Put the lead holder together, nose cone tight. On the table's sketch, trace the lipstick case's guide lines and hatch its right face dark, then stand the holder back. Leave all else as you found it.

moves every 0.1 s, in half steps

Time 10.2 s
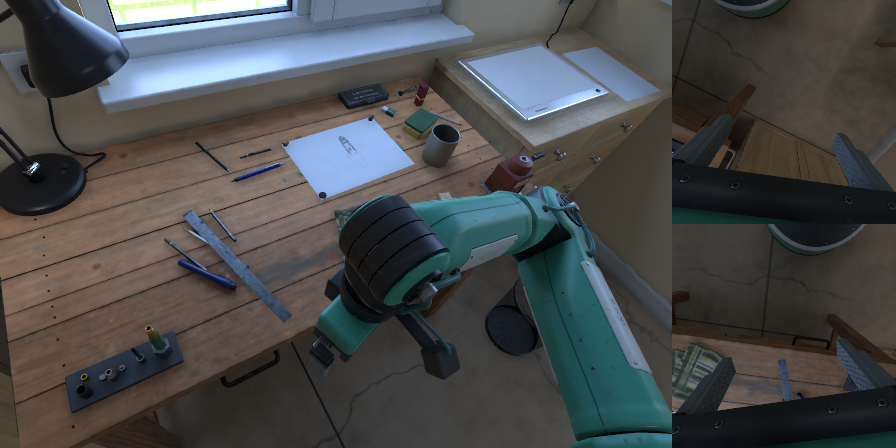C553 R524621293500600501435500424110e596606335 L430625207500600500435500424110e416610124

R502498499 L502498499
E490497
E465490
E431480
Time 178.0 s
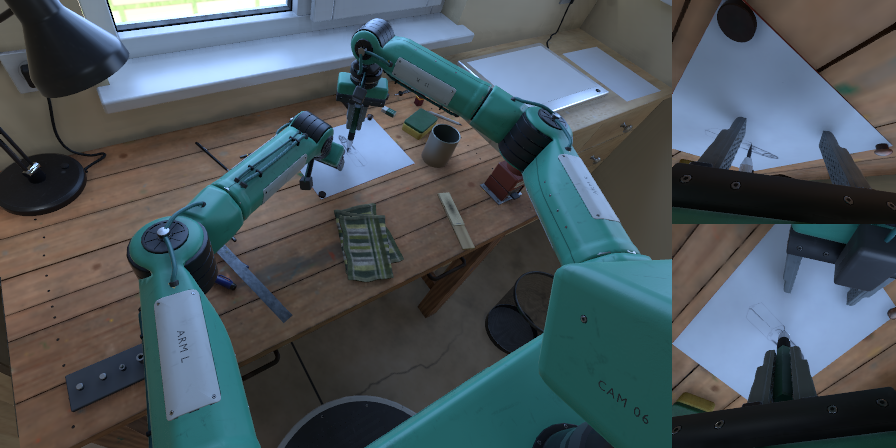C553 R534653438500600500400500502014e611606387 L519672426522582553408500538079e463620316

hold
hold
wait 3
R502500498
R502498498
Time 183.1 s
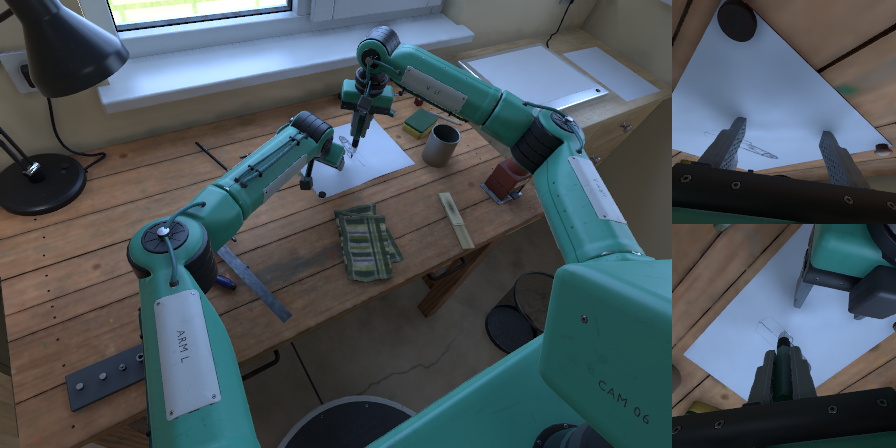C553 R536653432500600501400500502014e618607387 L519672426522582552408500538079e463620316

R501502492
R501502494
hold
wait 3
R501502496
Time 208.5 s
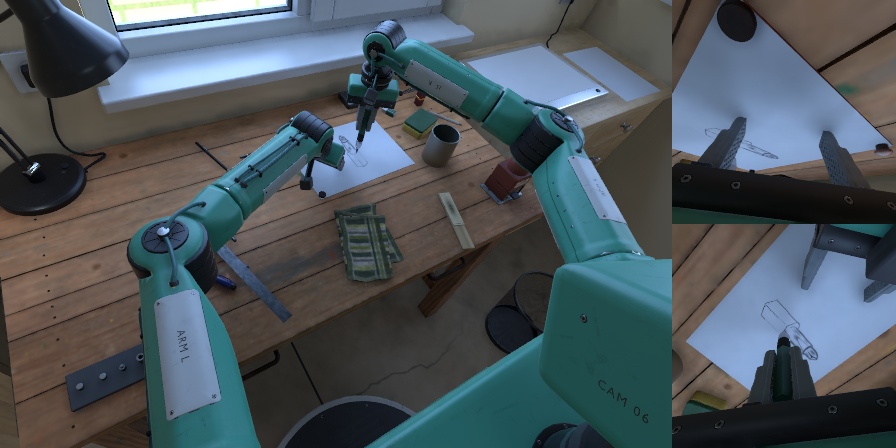C553 R540653438500600500400500502014e617607387 L519672426522582553408500538079e463620316

R504500503
hold
R504500503
hold
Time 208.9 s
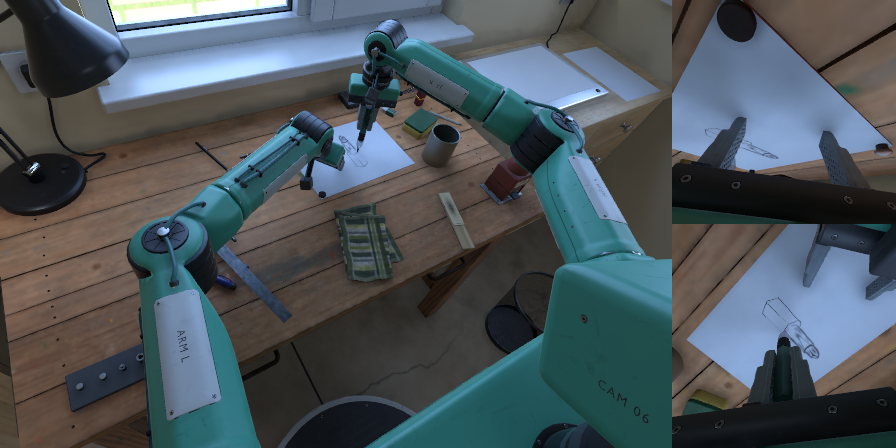C553 R541653439500600500400500502014e618607387 L519672426522582553408500538079e463620316

R504500503
hold
hold
R500502500
R500500502
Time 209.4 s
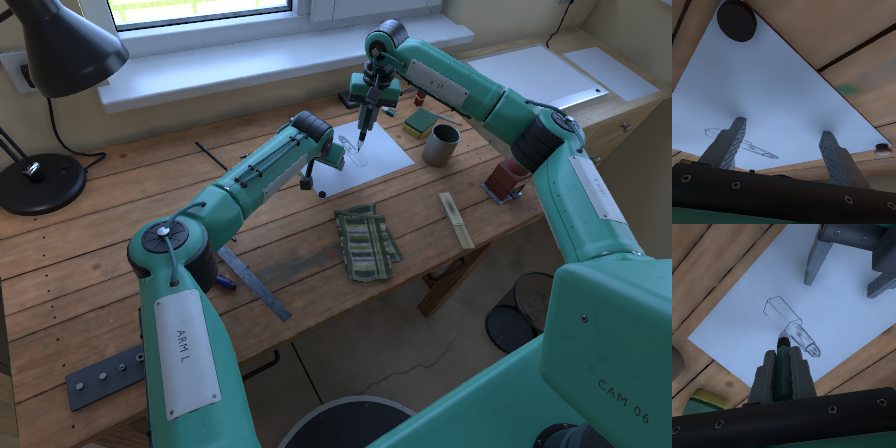C553 R541653439500600500400500502014e618607387 L519672426522582553408500538079e463620316

R500500502
R500500502
R500500502
R498500502
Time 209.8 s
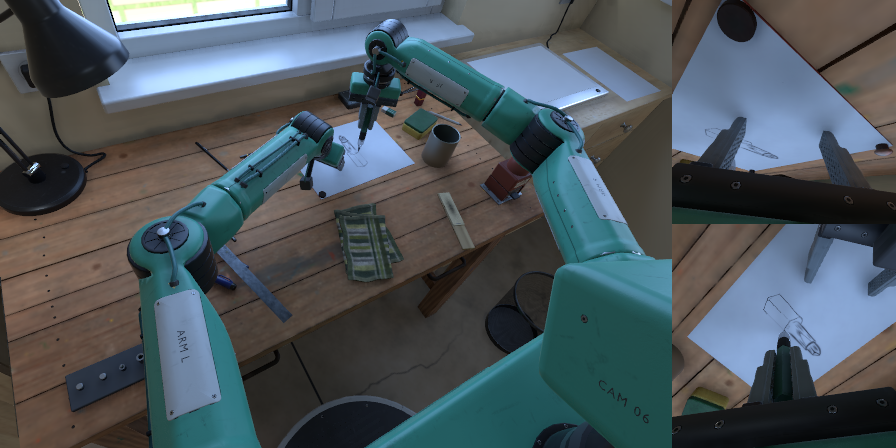C553 R541653440500600500400500502014e617607387 L519672426522582553408500538079e463620316

R498500502
hold
hold
hold
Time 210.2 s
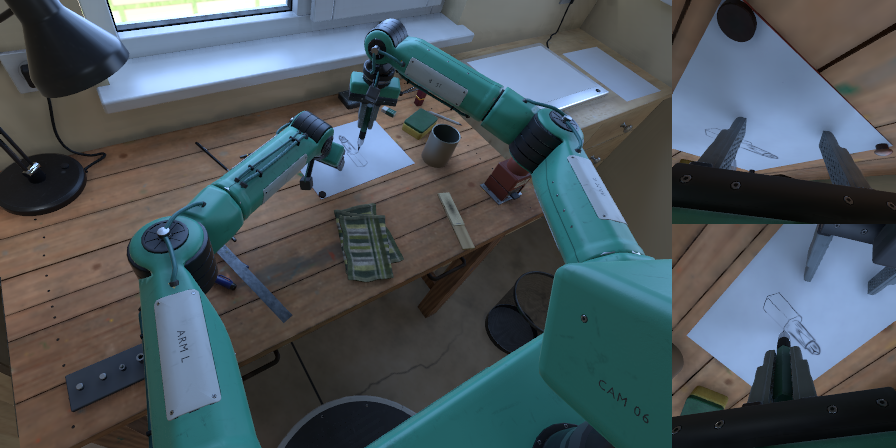C553 R541653440500600500400500502014e617607387 L519672426522582553408500538079e463620316

hold
hold
R498498500
R498496500
R498494498
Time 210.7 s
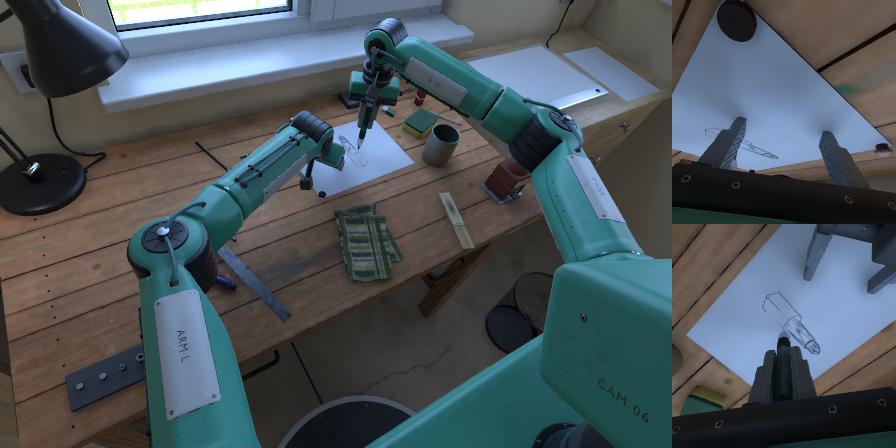C553 R541653440500600500400500502014e617607387 L519672426522582553408500538079e463620316

R498492498
R498494500
R496496501
R494496501
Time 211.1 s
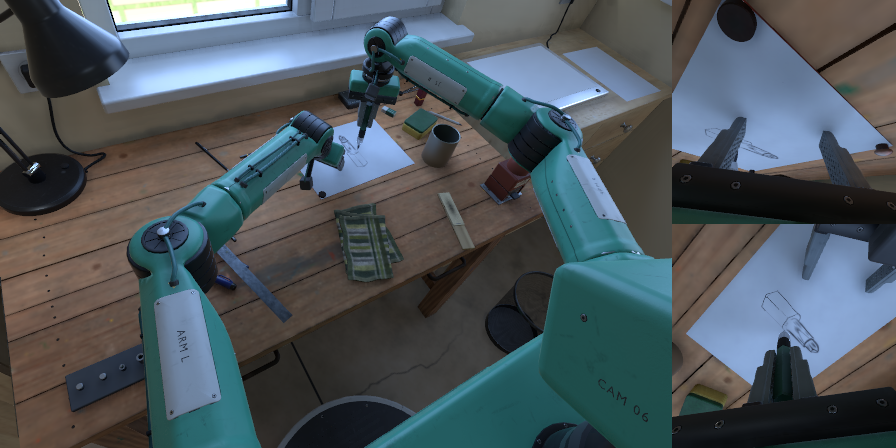C553 R541652441500600500400500502014e616606387 L519672426522582553408500538079e463620316

R494496501
R494498501
R494498501
R496498499
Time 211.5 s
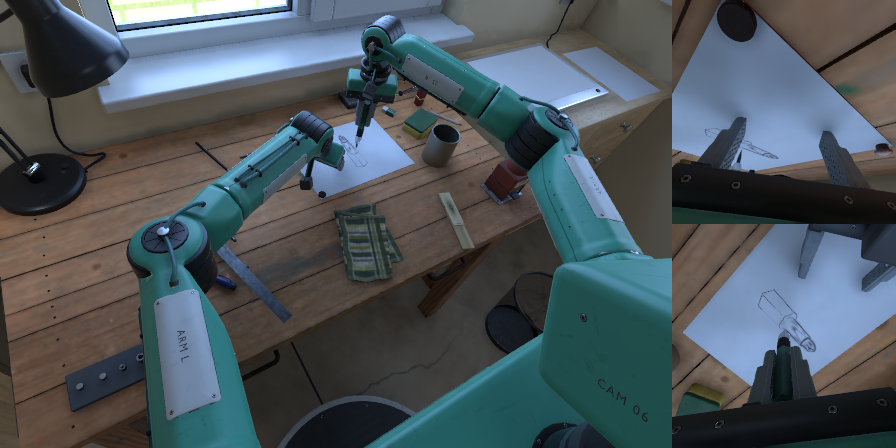C553 R539652442500600500400500502014e614606387 L519672426522582553408500538079e463620316

R500500498
hold
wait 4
R500500498
hold
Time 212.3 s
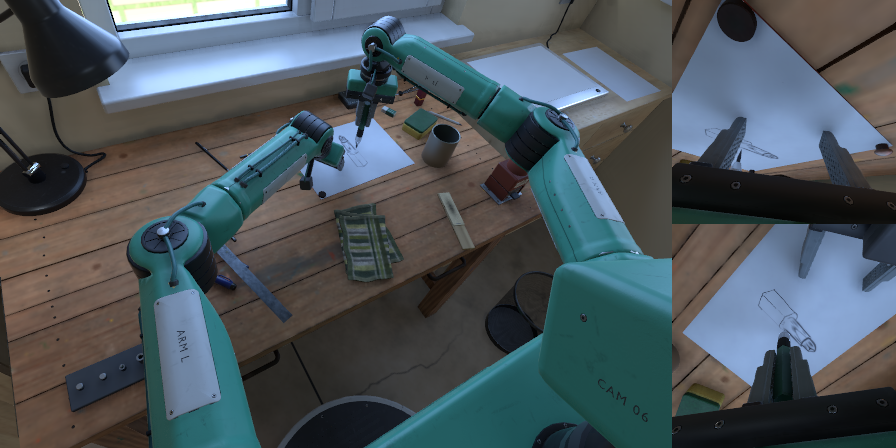C553 R540653441500600501400500502014e615606387 L519672426522582553408500538079e463620316

R498502498
hold
R499502496
R501502496
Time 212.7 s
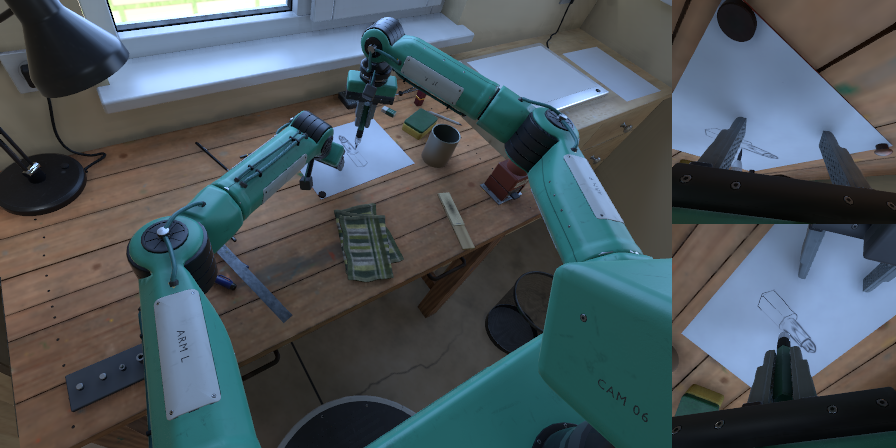C553 R539653441500600501400500502014e615606387 L519672426522582553408500538079e463620316

hold
hold
R500502498
R502502498
